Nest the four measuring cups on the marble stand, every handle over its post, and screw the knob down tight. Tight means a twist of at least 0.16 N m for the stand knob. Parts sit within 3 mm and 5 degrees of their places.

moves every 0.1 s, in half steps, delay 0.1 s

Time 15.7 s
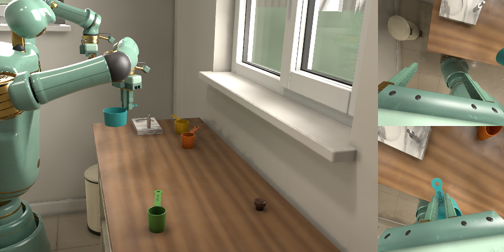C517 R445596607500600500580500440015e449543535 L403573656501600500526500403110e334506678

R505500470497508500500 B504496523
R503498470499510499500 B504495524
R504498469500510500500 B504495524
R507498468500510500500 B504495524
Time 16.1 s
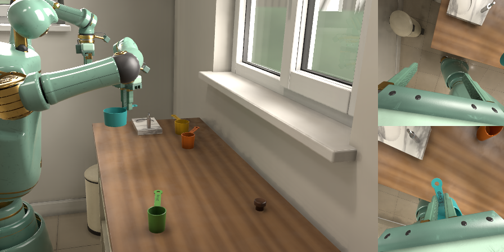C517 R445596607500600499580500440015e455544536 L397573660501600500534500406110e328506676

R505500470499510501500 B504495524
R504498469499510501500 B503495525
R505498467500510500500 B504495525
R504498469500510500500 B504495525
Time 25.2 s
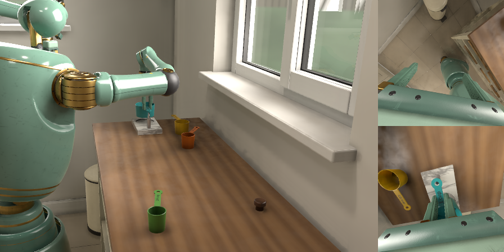C517 R459609656500600501404500472015e483565588 L351573670501600501580500440110e284506646

R500506500
R499504499
hold
hold
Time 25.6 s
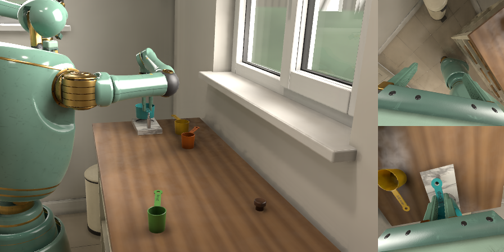C517 R459611656500600501404500472015e483566588 L352573670501600501580500440110e284506646

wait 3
R499500499
hold
R499500499
R499500499
R500502500
R500502500
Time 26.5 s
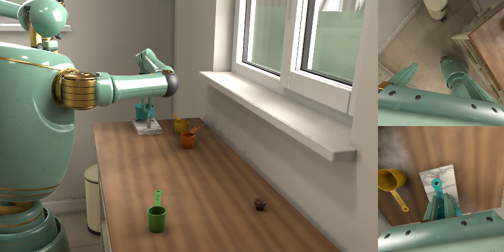C517 R459611656500600501404500472015e483566588 L351573670501600501580500440110e284506646

hold
R499500499
R499502499
R501504499
R501504499
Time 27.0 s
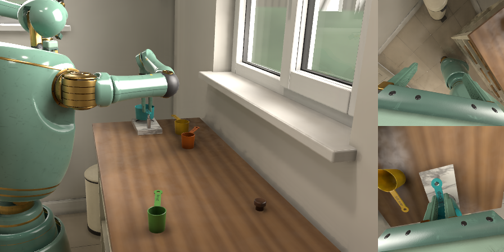C517 R459612656500600501404500472015e483566588 L351573670501600501580500440110e284506646

R499504499
R499506499
R499506499
R499506499
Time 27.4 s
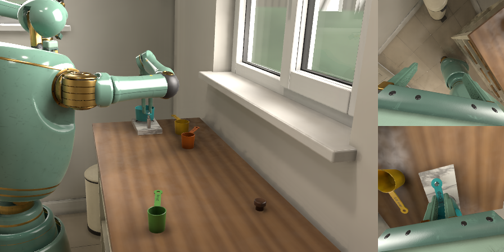C517 R459613656500600501404500472015e483567587 L351573670501600501580500440110e284506646

R499508499
R499508499
R499498499
hold
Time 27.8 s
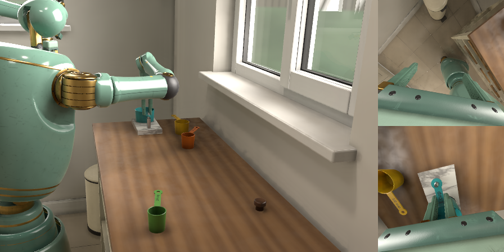C517 R459615656500600501404500472015e483568587 L351573670501600501580500440110e284506646

hold
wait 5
R500500500
R500502500
hold
